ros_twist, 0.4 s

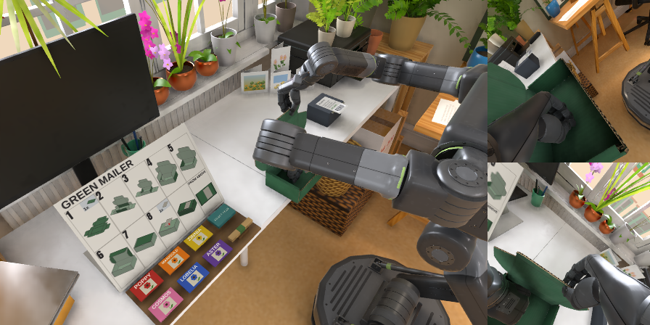R 533 -21 970, -12 0 -99, 99 1 -12, 0, tips 16 43 122, 21 56 124, 4 57 125, -12 56 121, -28 55 109. L 454 47 749, 0 6 -100, 0 100 6, 0, tips 14 -56 117, 21 -48 122, 4 -52 122, -13 -59 122, -28 -61 109. Base. Camera 52 760 1609, 48 -54 -69, -76 -65 -2

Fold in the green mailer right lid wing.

right_twist: {linear: {x: -0.001, y: -0.001, z: 0.001}, angular: {x: 0.00, y: 0.04, z: 0.00}}
right_gripper: {position: 0.000}
right_thumb: {thumb_x: 0.001, thumb_y: 0.008, thumb_z: -0.007}
right_index: {index_x: -0.001, index_y: -0.005, index_z: -0.003}
right_middle: {middle_x: 0.001, middle_y: -0.004, middle_z: -0.002}
right_ring: {ring_x: 0.001, ring_y: -0.002, ring_z: -0.003}
right_little: {little_x: 0.000, little_y: -0.002, little_z: 0.000}
left_twist: {linear: {x: 0.000, y: 0.000, z: 0.000}, angular: {x: 0.00, y: 0.00, z: 0.00}}
left_gripper: {position: 0.008}
left_thumb: {thumb_x: 0.000, thumb_y: 0.000, thumb_z: 0.000}
left_index: {index_x: 0.000, index_y: 0.000, index_z: 0.000}
left_middle: {middle_x: 0.000, middle_y: 0.000, middle_z: 0.000}
left_ring: {ring_x: 0.000, ring_y: 0.000, ring_z: 0.000}
left_little: {little_x: 0.000, little_y: 0.000, little_z: 0.000}
cmd_vel: {linear: {x: 0.000, y: 0.000}, angular: {z: 0.000}}
